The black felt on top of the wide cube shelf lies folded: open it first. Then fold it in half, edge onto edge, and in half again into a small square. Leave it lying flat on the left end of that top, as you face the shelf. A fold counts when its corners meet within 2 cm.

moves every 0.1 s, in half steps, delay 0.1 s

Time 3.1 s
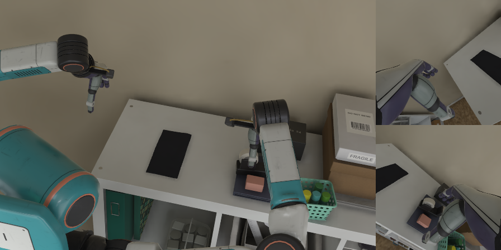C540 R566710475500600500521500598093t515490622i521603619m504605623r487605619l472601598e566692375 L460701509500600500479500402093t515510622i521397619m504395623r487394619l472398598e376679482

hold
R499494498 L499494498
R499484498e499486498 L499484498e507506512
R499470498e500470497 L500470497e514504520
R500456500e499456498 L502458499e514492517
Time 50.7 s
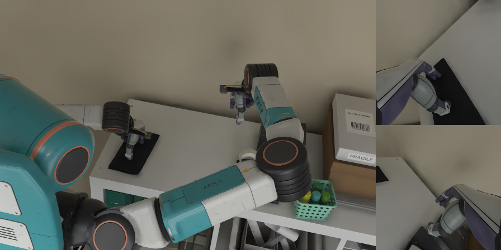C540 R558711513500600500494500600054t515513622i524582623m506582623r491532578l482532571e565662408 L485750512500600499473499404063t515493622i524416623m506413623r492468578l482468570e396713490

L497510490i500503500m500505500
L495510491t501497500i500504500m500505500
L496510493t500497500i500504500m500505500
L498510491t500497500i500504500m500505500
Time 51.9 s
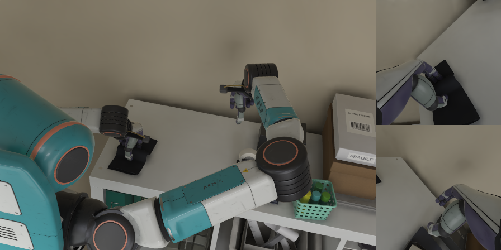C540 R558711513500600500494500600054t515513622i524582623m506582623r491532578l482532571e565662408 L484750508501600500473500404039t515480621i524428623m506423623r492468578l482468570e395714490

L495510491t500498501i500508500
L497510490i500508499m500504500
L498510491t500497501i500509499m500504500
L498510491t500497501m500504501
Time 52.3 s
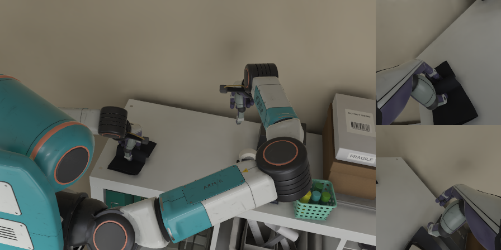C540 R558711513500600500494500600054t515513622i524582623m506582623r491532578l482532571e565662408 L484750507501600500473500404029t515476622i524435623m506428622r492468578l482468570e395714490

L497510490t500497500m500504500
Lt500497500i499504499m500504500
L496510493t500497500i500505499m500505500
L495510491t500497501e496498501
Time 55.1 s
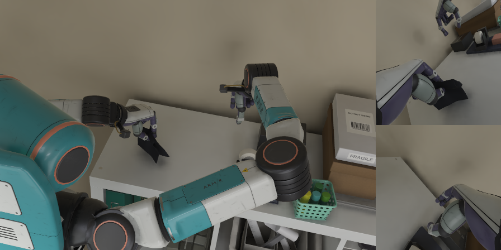C540 R558711513500600500495500600054t515513622i524582623m506582623r491532578l482532571e565662408 L498731507533593514433534434000t515462621i524448621m506447621r492470574l483469566e385712491

L524496506513530481500t508459472i492524487m498520488r500501496l501501496
L525494505514530483500r500501496l501501496
L527496504514530483500r500501496e492500499
L525496505513532481500t508458472m498520488r500501496e494490502
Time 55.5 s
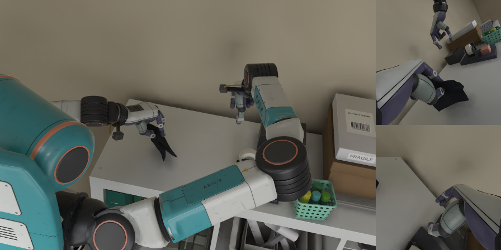C540 R558711513500600500495500600054t515513622i524582623m506582623r491532578l482532571e565662408 L504730508548587514425549455000t515462621i525448620m506448621r492471570l484470560e382715489

L525496505512532483500i491524487r500501496l500499499e499480506
L526496507513530484500m498521487r500500496l500499499e505466509
L528496505514530483500l500499499e514440514
L527496504513530481500r499500497l500499499e521410516
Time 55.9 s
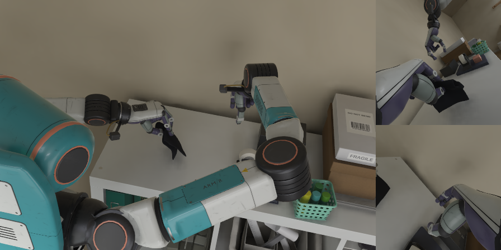C540 R558711514500600500495500600054t515513622i524582623m506582623r491532578l482532571e565662408 L511729510561578509424562479000t515461621i525448621m506448622r492472566l483470558e381710491

L522494505510524484500r499500497e531400513
L515494506507518489500e534414506
L505496503505510493500e520452502
L500500500502504499500
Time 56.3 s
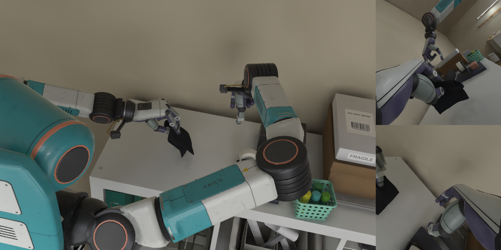C540 R558711513500600500495500600054t515513622i524582623m506582623r491532578l482532571e565661408 L515728511570571504429570496000t516461621i525447621m506448622r492472564l483469556e388691493

Lm498521487
hold
R499500498
R500500500
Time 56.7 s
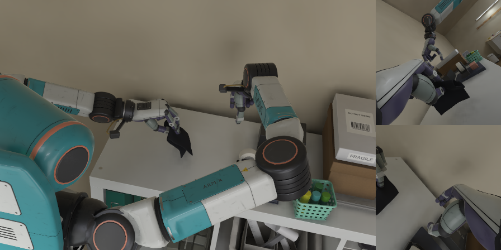C540 R558711514500600500495500600054t515513622i524582623m506582623r491532578l482532571e565662408 L515728511570571504429570496000t516461621i525448620m506449622r492472564l483469556e389689493

Lt507458471
hold
hold
hold
hold
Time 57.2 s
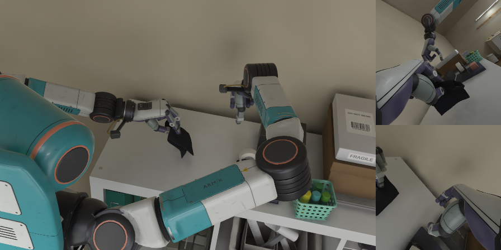C540 R558711514500600500495500600054t515513622i524582623m506582623r491532578l482532571e565661408 L515728511570571504429570497000t516462621i525448620m506449622r492472564l483469556e389689493

hold
hold
hold
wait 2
Lt507457471
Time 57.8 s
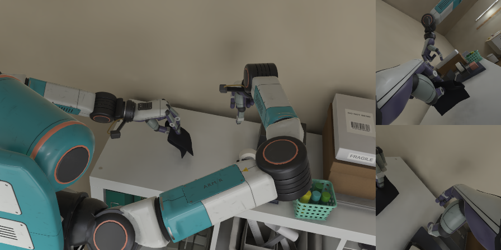C540 R558711514500600500495500600054t515513622i524582623m506582623r491532578l482532571e565661408 L515728511570571504429570496000t516462621i525448620m506449622r492472564l483469556e389689493

hold
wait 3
Lm498522486
hold
hold
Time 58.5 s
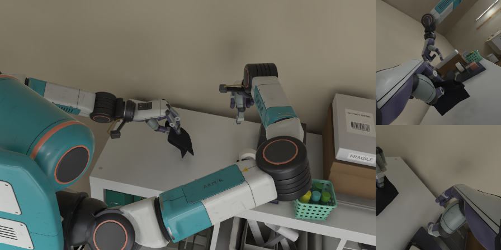C540 R558711514500600500495500600054t515513622i524582623m506582623r491532578l482532571e565661408 L515728511570571504429570497000t516461621i525448620m506449622r492472564l483469556e389689493

hold
hold
hold
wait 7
L500508500
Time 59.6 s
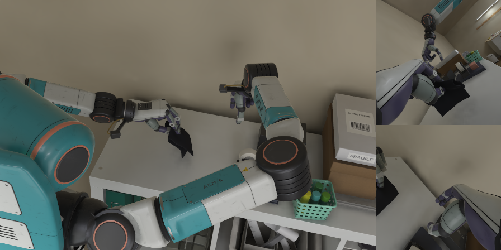C540 R558711514500600500495500600054t515513622i524582623m506582623r491532578l482532571e565661408 L515728511570571504429570496000t516461621i525448620m506449622r492472564l483469556e389689493

L500516500
L494524499
L487528500
L480528498
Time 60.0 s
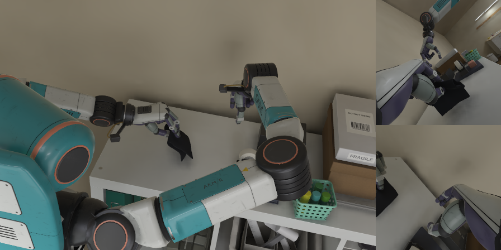C540 R558711514500600500495500600054t515513622i524582623m506582623r491532578l482532571e565661408 L515733511570571504429570496000t516461621i525448620m506449622r492472564l483469556e389691493

L475526498
L475526498
L475524498
L475524498
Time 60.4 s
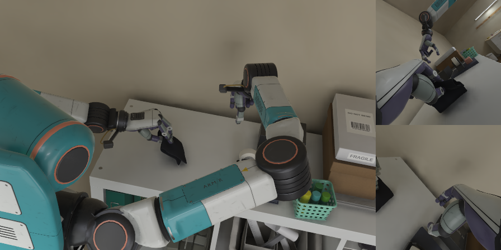C540 R558711514500600500495500600054t515513622i524582623m506582623r491532578l482532571e565661408 L510739511570571504429570496000t516462621i525448621m506449622r492472564l483469556e385696493

L475526498
L475524498
L475524498
L480520498
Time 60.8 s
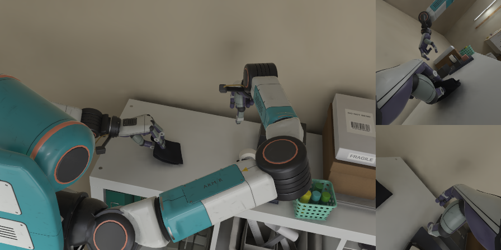C540 R558711514500600500495500600054t515513622i524582623m506582623r491532578l482532571e565661408 L504744510570571504429570496000t516462621i525448620m506449622r492472564l483469556e380699492

L485514497
L492508499
hold
hold
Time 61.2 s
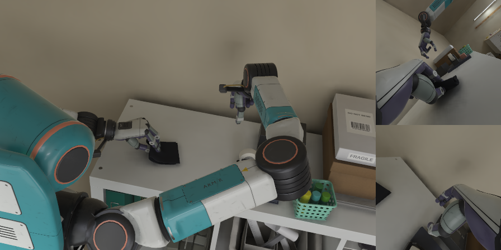C540 R558711514500600500495500600054t515513622i524582623m506582623r491532578l482532571e565661408 L501747510570571504429570496000t516462621i525448620m506449622r492472564l483469556e378701492

L500498497
hold
hold
hold
hold
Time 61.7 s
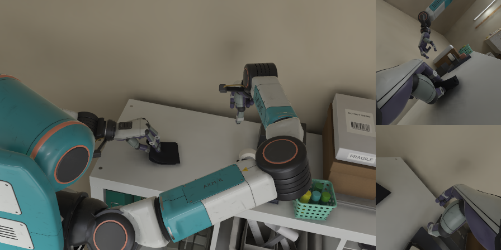C540 R558711514500600500495500600054t515513622i524582623m506582623r491532578l482532571e565661408 L501747510570571504429570496000t516462621i525448620m506449622r492472564l483469556e378701492

hold
L495496497500500497500t507457471
R500498497 L492494499t505464479i493518491m499515490r500500501l500500502
R500500503 L490496503t502486493i498502499m500500497r500500503l500500504
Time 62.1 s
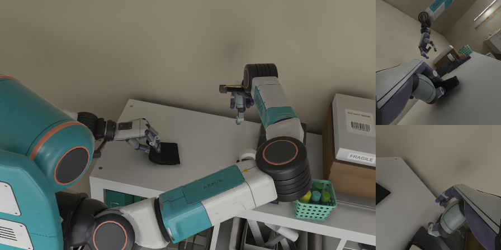C540 R558711513500600500495500600054t515513622i524582623m506582623r491532578l482532571e564661408 L501747509571571504430571497000t516462621i525448620m506449622r492472564l483469556e378701492

L491496502t500506500i499489502m501487500r500498510l500499512
L492496499t499511501i499485503m501484501r500499508l500499512
L492494499t499514501i499486502m500485501
L485492497t499509501i499492501m500493501r499499503l500499505
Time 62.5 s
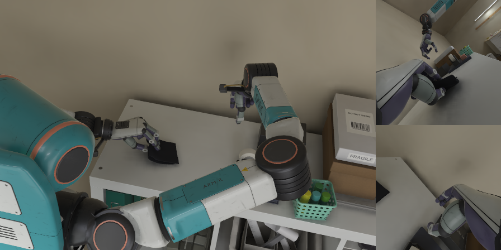C540 R558711514500600500495500600054t515513622i524582623m506582623r491532578l482532571e564661408 L499746510571570504430571496012t516465621i524439622m506438622r492470573l482469566e376700491

L475488495t500503500i499498500m500499500r499499503
L471486496t500499500i500501499
R496500498 L467488498r500499501
R479504497 L469488497i500501500m500501500
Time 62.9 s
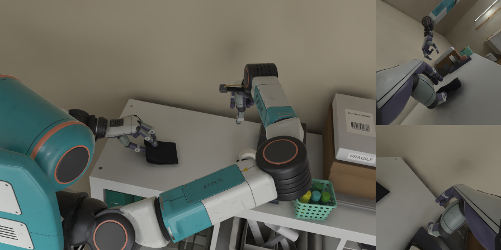C540 R558711514500600500495500600054t515513622i524582623m506582623r491532578l482532571e565661408 L495744510571570504430571496027t515473622i524432623m506432623r491469578l482468570e371699491

R458510496 L467486498
R435518497 L452474496
R418522495 L435460494
R411524493 L428452495
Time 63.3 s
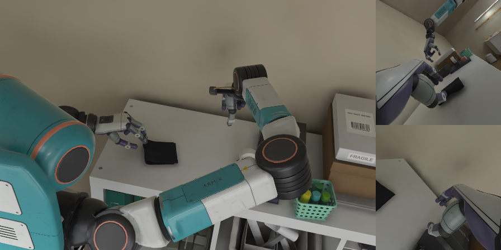C540 R550713513500600500495500600054t515513622i524582623m506582623r491532578l482532571e564660408 L487740509571570504430571496025t515472622i524432623m506432623r491468578l482468570e363694489

R413524492503498500500 L428454495
R413526492e487486519 L431456495
R414526493e483484527 L431456495e451440466
R412524495e478480533 L431454495e452440461
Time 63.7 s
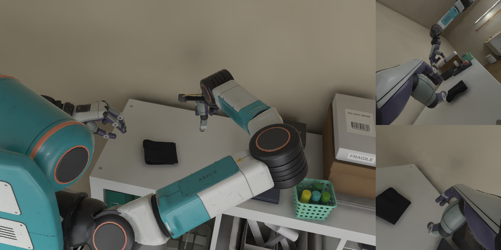C540 R531719512500600501494499600054t515513622i524582623m506582623r491532578l482532571e561656411 L471730508571570504430571496025t515472622i524432623m506432623r491468578l482468570e350683483

R411524493e475480536 L432454497e454448460
R413524492 L442464496e459466464
R414526493 L458474496e469484472
R418534495 L477486498
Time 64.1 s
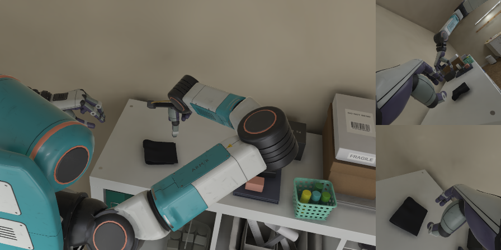C540 R511725511500600501494499600054t515513622i524582623m506582623r491532578l482532571e556652419 L456721508571570504430571496025t515472622i524432623m506432623r491468578l482468570e340673475

R425542494
R442540496 L501498502
R461534496
R479520497
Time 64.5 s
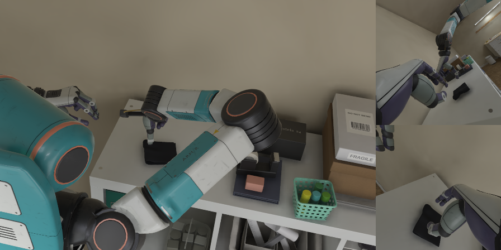C540 R495733510500600501494499600054t515513622i524582623m506582623r491532578l482532571e549650430 L453719508571570504430571496025t515472622i524432623m506432623r491468578l482468570e337672473

hold
hold
hold
hold
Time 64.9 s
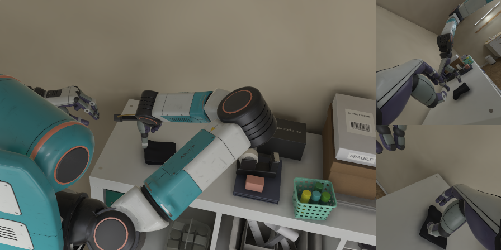C540 R493736510500600501494499600054t515513622i524582623m506582623r491532578l482532571e548651433 L454719507571570504430571496025t515472622i524432623m506432623r491468578l482468570e338672473

R504506499
R507516499
R513526500
R516530500
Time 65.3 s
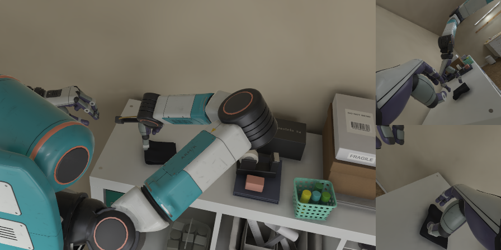C540 R494738510500600501494499600054t515513622i524582623m506582623r491532578l482532571e548652433 L454719507571570504430571496025t515472622i524432623m506432623r491468578l482468570e338672473

R517532499
R516532500
R510528500
R504522499
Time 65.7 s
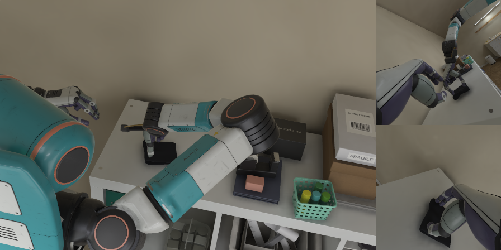C540 R497745510500600501494499600054t515513622i524582623m506582623r491532578l482532571e550657434 L454719507571570504430571496025t515472622i524432623m506432623r491468578l482468570e338672473

R500518500
R499518498
R499514498
R502512499
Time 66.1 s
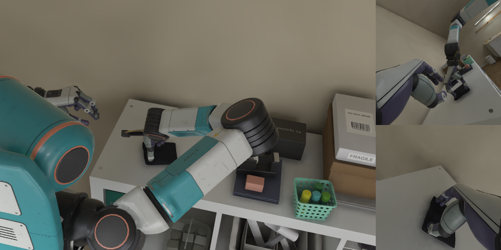C540 R497749510500600501494499600054t515513622i524582623m506582623r491532578l482532571e551660435 L454719507571570504430571496025t515472622i524432623m506432623r491468578l482468570e338672473

R502512499m500501500
R502512499500500500500i500501500
Rt500499501
Rm500501500
R502508499t501498501
R502490499
